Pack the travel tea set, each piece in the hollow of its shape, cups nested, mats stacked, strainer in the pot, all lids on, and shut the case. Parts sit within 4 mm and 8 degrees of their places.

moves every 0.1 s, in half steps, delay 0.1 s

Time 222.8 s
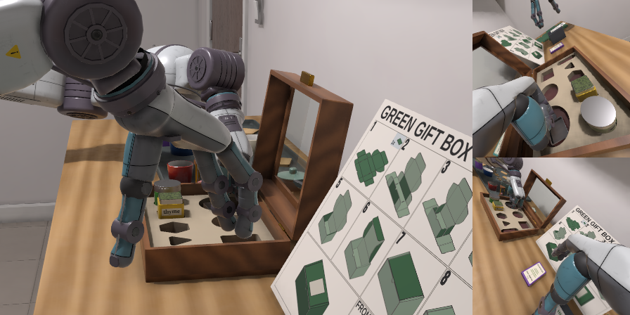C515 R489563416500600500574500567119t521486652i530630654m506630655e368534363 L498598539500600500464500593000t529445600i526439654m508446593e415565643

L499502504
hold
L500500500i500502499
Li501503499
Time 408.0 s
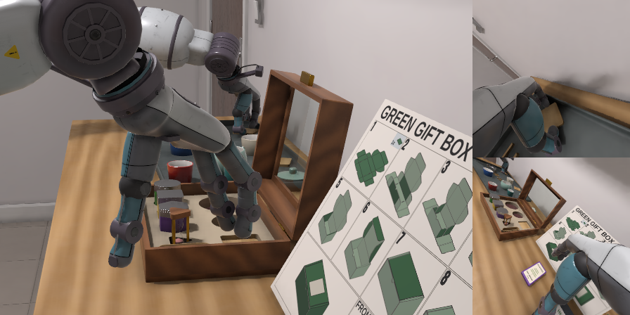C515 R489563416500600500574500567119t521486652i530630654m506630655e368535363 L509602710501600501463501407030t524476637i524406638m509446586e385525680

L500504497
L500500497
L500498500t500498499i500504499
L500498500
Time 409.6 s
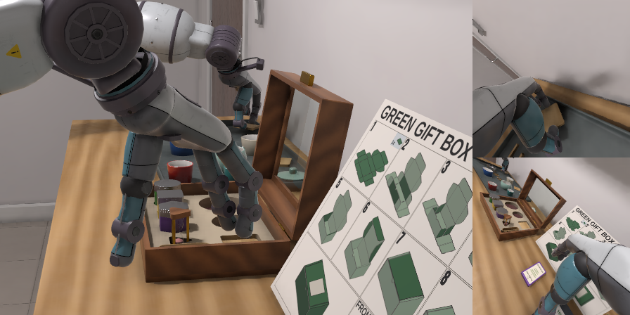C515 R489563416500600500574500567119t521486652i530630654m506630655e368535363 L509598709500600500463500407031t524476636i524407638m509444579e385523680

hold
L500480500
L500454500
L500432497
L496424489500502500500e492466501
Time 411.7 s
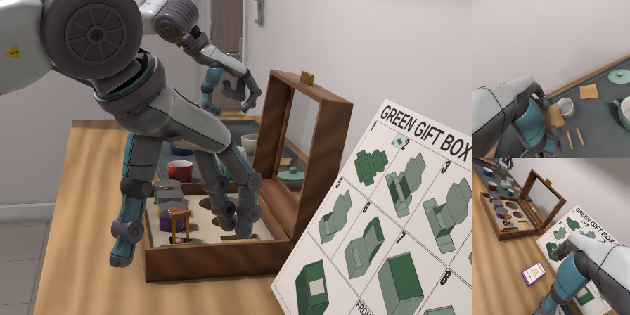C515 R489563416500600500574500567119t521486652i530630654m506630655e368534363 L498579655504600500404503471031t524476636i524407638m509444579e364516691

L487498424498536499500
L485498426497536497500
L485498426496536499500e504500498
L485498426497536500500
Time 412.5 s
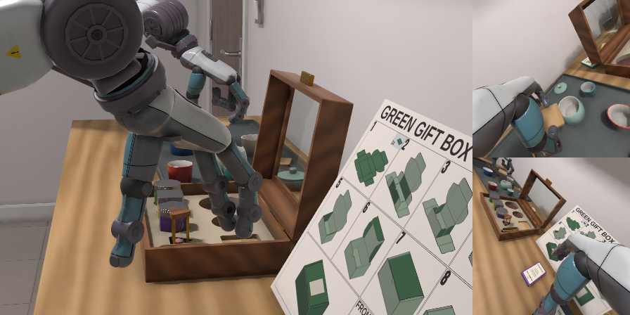C515 R489563416500600500574500567119t521486652i530630654m506630655e368534363 L492578623505600497403506524031t524476636i524407638m509444579e366516690

L488500423498536499500
L487500424498536499500e528502487
L485500426498536499500
L487498424498536499500
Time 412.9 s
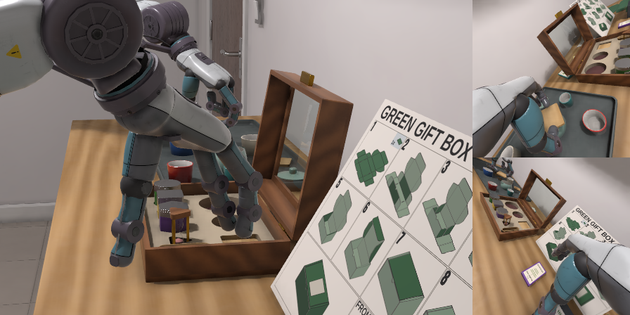C515 R489563416500600500574500567119t521486652i530630654m506630655e368535363 L489578606505600496413507549031t524476636i524407638m509444579e371517688

L487500424497536500500e534506482
L488498423497536500500
L491498423498534499500
L495500421498534499500e546510472
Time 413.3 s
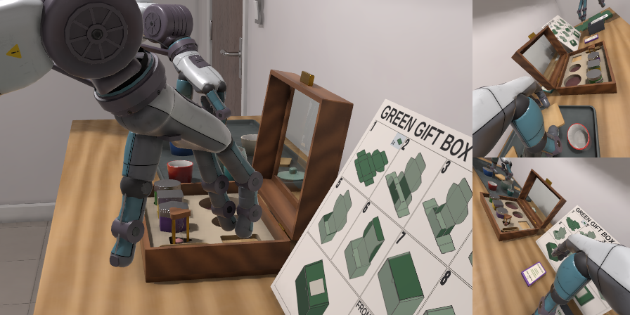C515 R489563416500600500574500567119t521486652i530630654m506630655e368534363 L486577589505600494430508571031t524476636i524407638m509444579e378518684

Re500500500 L503502418498528499500
L511502411497520500500
L521498407497516500500
L522506408497514500500
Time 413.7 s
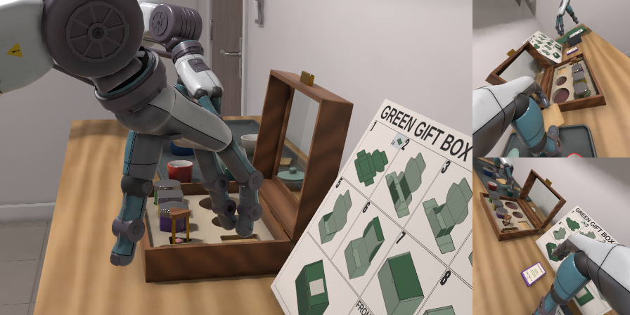C515 R489563416500600500574500567119t521486652i530630654m506630655e368534363 L486577571505600492446509584031t524476636i524407638m509444579e390518676

L527502406496514499500e565510445
Re500500500 L526504403496514499500
L525504402497514500500
L524500404497514497500
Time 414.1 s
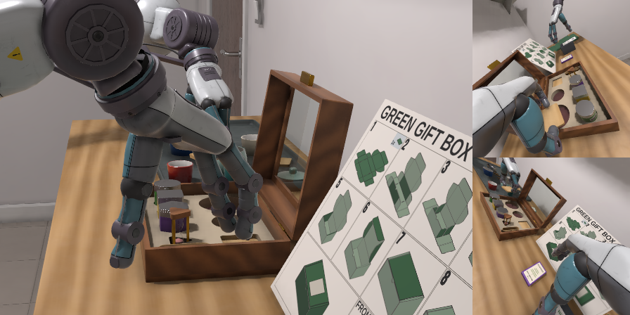C515 R489564417499600500574501567119t521486652i530630654m506630655e368535363 L491578550503599490456511589031t524476636i524407638m509444579e404521663

L522508405497514497500
L525502405496514499500e553514427
Re500500500 L525504405497514500500
L525502405497514497500
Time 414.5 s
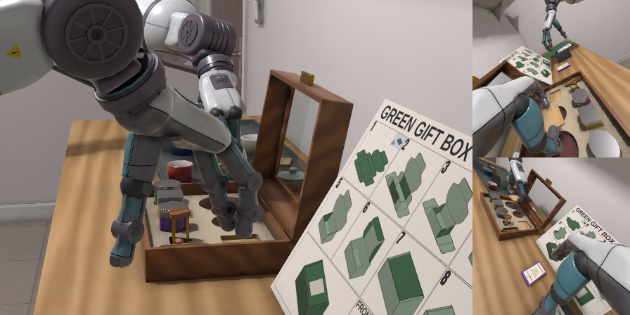C515 R489563416500600500574501567119t521486652i530630654m506630655e368534363 L496578529502599487466513593031t524476636i524407638m509444579e417524648

L524508404497514497500e544520419
Re500498500 L527500406497514497500
L522514415497514497500
L517532429497512500500e527532433
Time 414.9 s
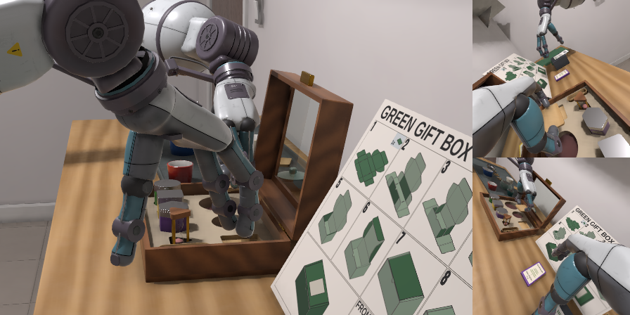C515 R489563416500600500574500567119t521486652i530630654m506630655e368534363 L502579508501599485476515596031t524476636i524407638m509444579e427528629

L514540457
L509556481
L505552497
L504538501
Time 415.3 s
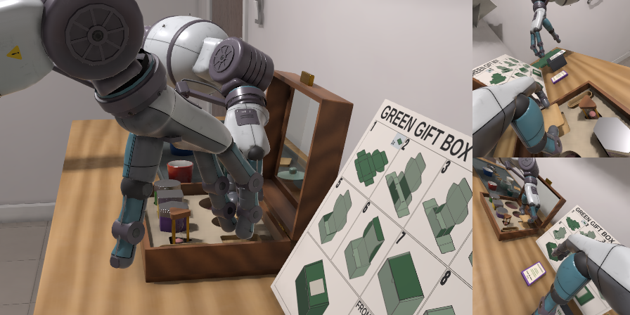C515 R489564416500600500574500567119t521486652i530630654m506630655e368534363 L504588497500599484482515597031t524476636i524407638m509444579e431535618

L503520500
L498508499
L498498499500500497500
hold
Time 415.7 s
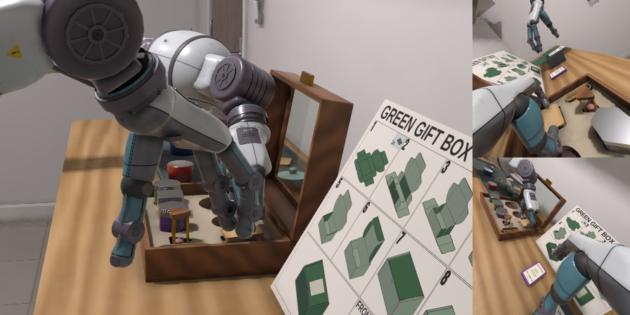C515 R489563416500600500574500567119t521486652i530630654m506630655e368534363 L505593497500599484481516597031t524476636i524407638m509444579e431539618

hold
L500502500
L501504498500502500500
L501506498e502498494
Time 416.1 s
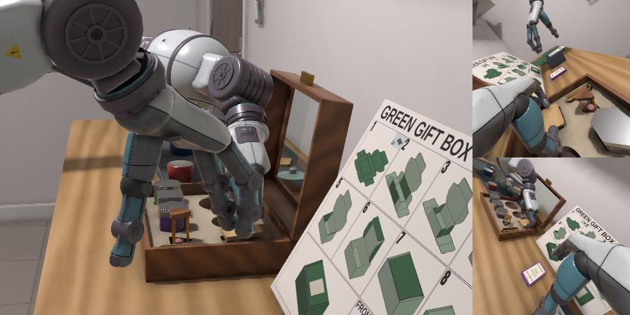C515 R489563416500600500574500567119t521486652i530630654m506630655e368534363 L505593497501599484482516597031t524476636i524407638m509444579e431539618

L501506498
L500504500
L499508502
L500506500
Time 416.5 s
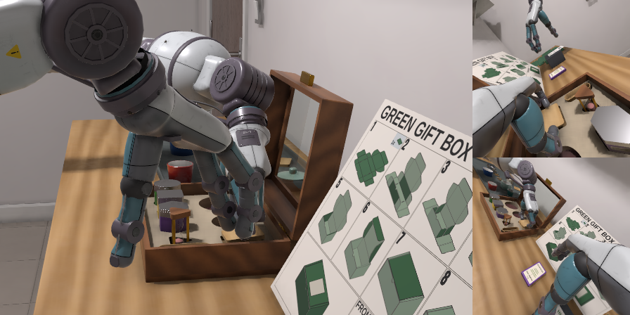C515 R489563416500600500574500567119t521486652i530630654m506630655e368534363 L505594497501599484483516597031t524476636i524407638m509444579e431539618

L500504500
hold
hold
L500502500t500494499
L498502499
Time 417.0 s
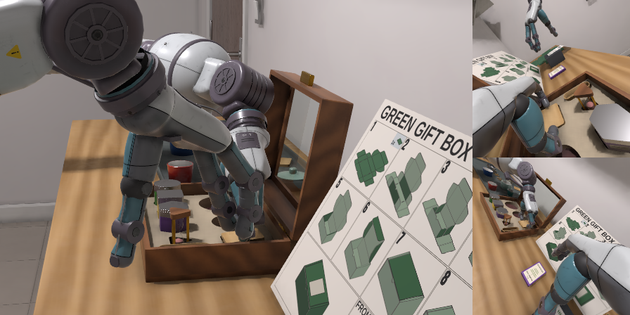C515 R489563416500600500574500567119t521486652i530630654m506630655e368534363 L505595497501599484483516597031t524476636i524407638m509444579e431540618

Lt500495499i501506498
Lt500496499i501505498
Lt500499500i500501500
Lt500500501i500500501
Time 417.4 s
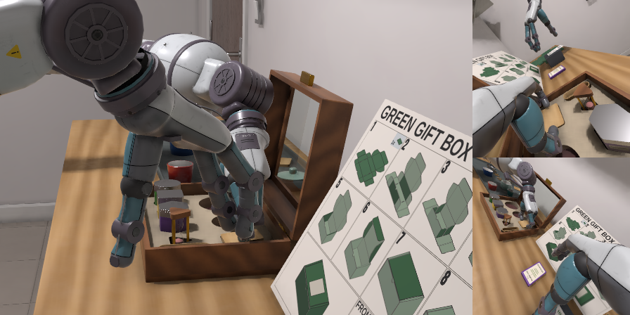C515 R489563416500600500574500567119t521486652i530630654m506630655e368534363 L505596497501599484483516597031t524477636i524407638m509444579e431540618

Lt499501502i499499502
Li499498503
Lt498501502i499498503
Lt498502502
